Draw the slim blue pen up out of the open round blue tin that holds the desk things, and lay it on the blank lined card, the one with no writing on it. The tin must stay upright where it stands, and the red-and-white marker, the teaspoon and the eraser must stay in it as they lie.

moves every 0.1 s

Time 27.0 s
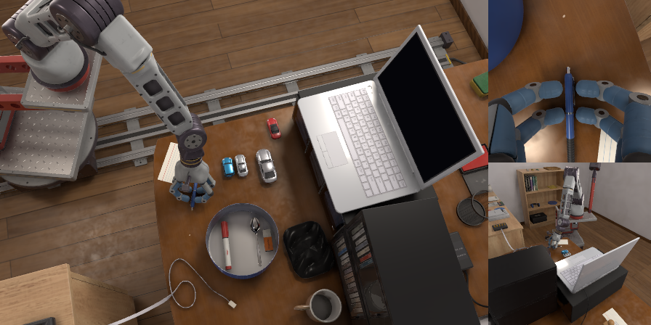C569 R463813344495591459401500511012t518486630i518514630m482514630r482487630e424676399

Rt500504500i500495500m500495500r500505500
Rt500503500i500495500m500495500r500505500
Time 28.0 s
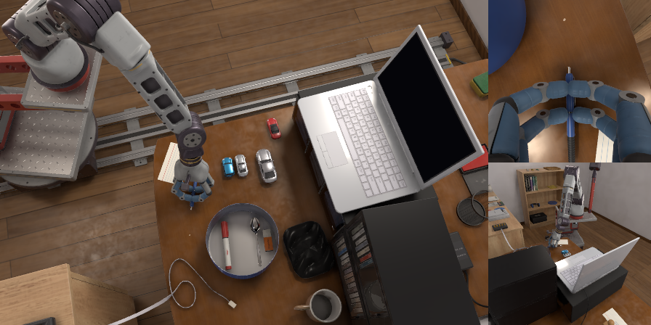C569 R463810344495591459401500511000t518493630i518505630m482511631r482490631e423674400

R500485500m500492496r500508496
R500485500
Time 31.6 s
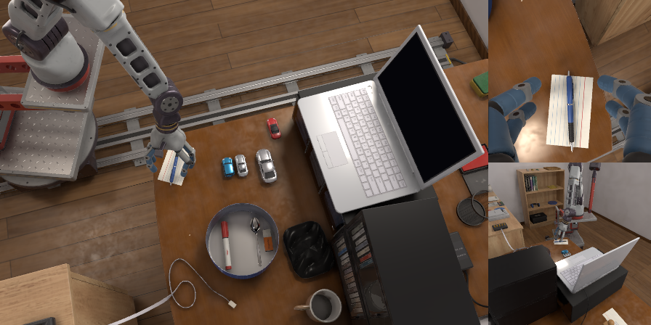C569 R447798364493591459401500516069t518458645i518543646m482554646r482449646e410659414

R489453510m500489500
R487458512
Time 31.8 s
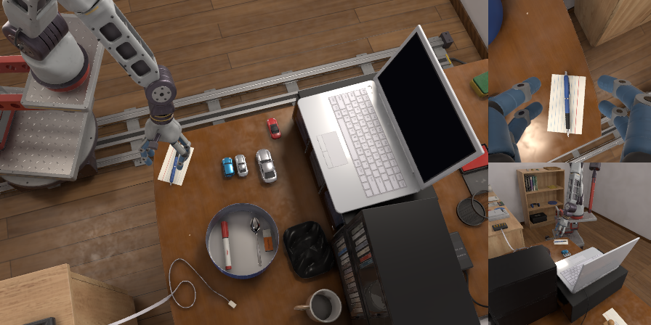C569 R445788366493591459401500516069t518457645i518543646m482546646r482455646e401653419

R486466513
R487475511
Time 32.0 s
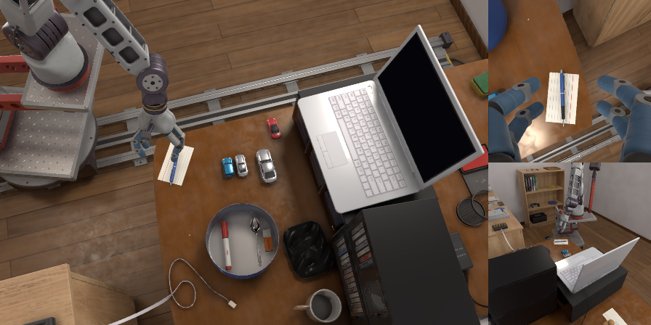C569 R443782368494591459401500516070t518457646i518543646m482544646r482456646e394649424

R490482509
R495491505
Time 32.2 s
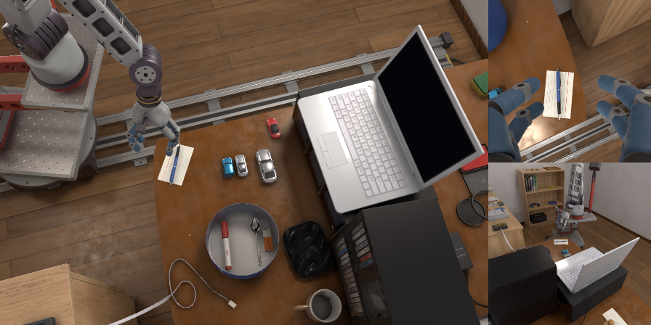C569 R440776371494591459401500516070t518457646i518543646m482544646r482457646e389647427

hold
hold
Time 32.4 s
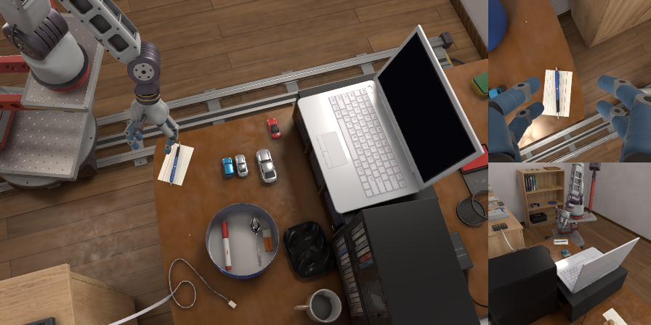C569 R439775371493591459401500516070t518457646i518543646m482544646r482457646e389647427

hold
hold
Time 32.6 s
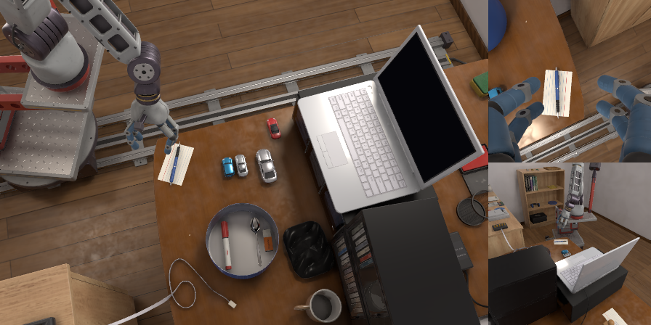C569 R439775371493591459401500516070t518457646i518543646m482544646r482457646e389647427

hold
hold
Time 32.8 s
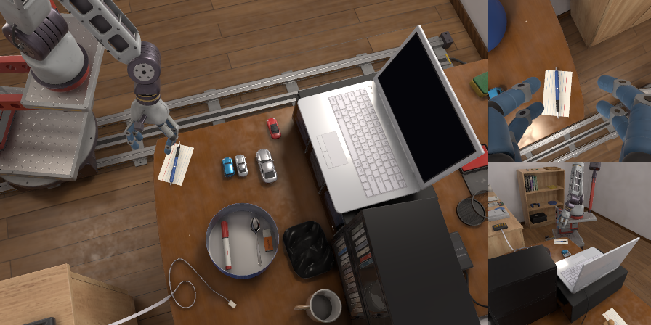C569 R439775371493591459401500516070t518457646i518543646m482544646r482457646e389647427

hold
hold
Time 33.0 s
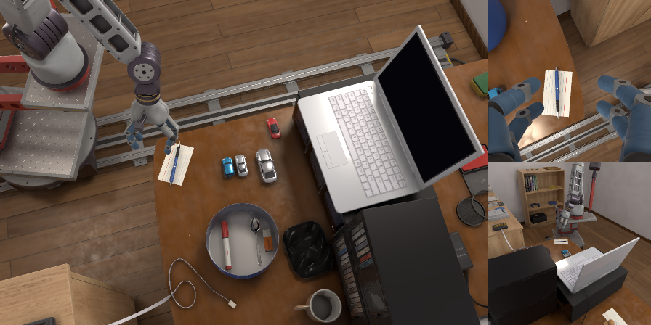C569 R439775371493591459401500516070t518457646i518543646m482544646r482457646e389647427

done
